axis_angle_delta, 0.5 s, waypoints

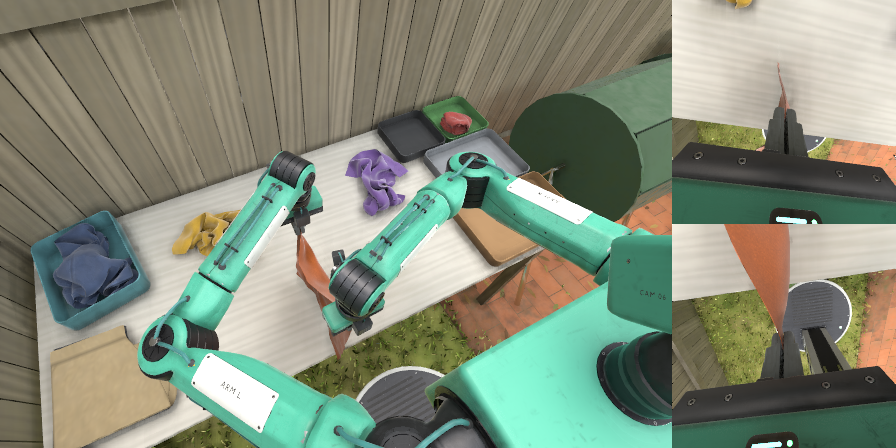R 327 179 311, 1 -1 -100, 4 -100 1, 2. L 591 186 311, 0 1 -100, -2 -100 -1, 2. Base. Camera 144 320 1067, 47 -25 -85, -44 -90 2

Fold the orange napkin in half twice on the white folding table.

right position: -0.1 0.8 0.8; rotation: 0.14 0.15 -0.98 2.0; gripper: 0.0
left position: 0.4 0.1 0.5; rotation: -0.21 -0.06 0.98 0.5; gripper: 0.1
base: 0.0 0.0 0.0
